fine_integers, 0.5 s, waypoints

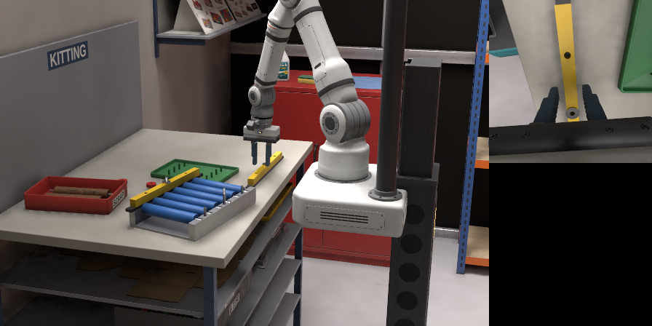R 361 -215 54, 1 0 -100, 100 -5 1, 34. Base. Camera -233 2004 780, 27 -91 -30, -96 -28 0
36088,-21518,5441,22682,21625,19,3364,0,0,0

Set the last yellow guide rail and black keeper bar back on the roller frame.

36056,-21382,1484,22686,21615,19,3364,12,0,-2
